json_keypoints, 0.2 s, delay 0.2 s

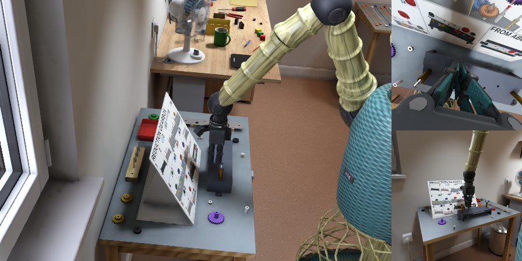R 601 -240 93, -1 0 -100, -27 -96 0, 5. Camera 1021 1069 1123, -21 -81 -55, -98 21 7
{"arm": {"points": [601.6, -240.3, 213.1, 603.9, -227.8, 93.1, 597.2, -251.6, 93.0]}}

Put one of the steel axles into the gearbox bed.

{"arm": {"points": [601.0, -240.6, 205.1, 602.8, -230.5, 85.1, 597.3, -249.9, 85.1]}}
